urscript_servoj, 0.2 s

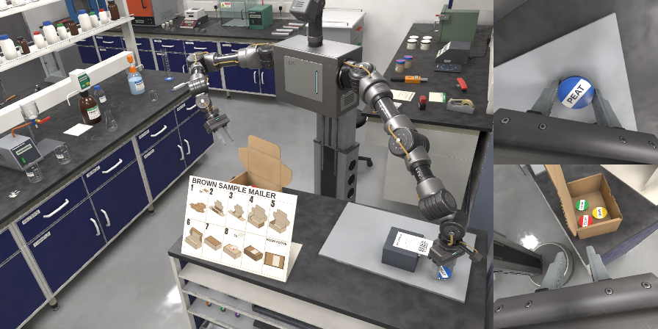R joints 78 63 -92 121 -45 14 58, 423 -210 1078, 0 70 -71, 100 0 0, 36. L joints 67 59 -126 20 -49 44 -36, 373 796 912, 0 0 -100, 95 -31 0, 55. Torso joints 881. Base. Camera 1415 1117 1995, -53 -65 -54, -73 68 -9
servoj([1.3589, 1.0989, -1.5982, 2.1170, -0.7781, 0.2362, 1.0154]) # right
rq_move(172) # right
servoj([1.1612, 1.0288, -2.1957, 0.3484, -0.8604, 0.7693, -0.6267]) # left
rq_move(128) # left
set_torso([0.881])
set_base([0.000, 0.000, 0.0000])

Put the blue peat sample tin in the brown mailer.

servoj([1.3597, 1.0962, -1.5979, 2.1166, -0.7790, 0.2350, 1.0178]) # right
servoj([1.1634, 1.0281, -2.2035, 0.3453, -0.8583, 0.7752, -0.6244]) # left
rq_move(136) # left
